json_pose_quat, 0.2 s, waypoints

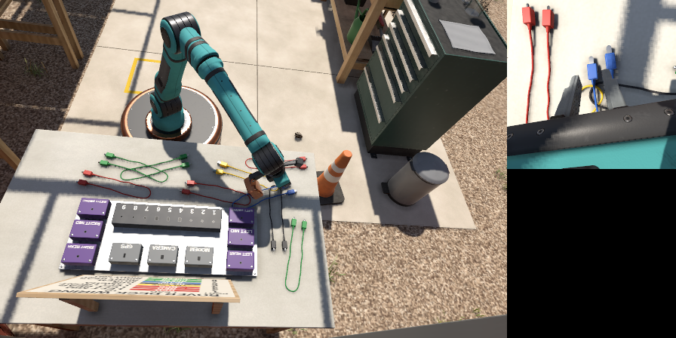R 550 631 902, -24 42 -88, 87 49 0, 30. Camera 1151 457 1889, -53 4 -85, -15 98 14
{"arm": {"position": [0.550, 0.631, 0.902], "rotation": [0.215, -0.490, -0.836, -0.125], "gripper": 0.030}}

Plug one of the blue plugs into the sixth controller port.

{"arm": {"position": [0.547, 0.637, 0.889], "rotation": [0.176, -0.518, -0.830, -0.108], "gripper": 0.025}}
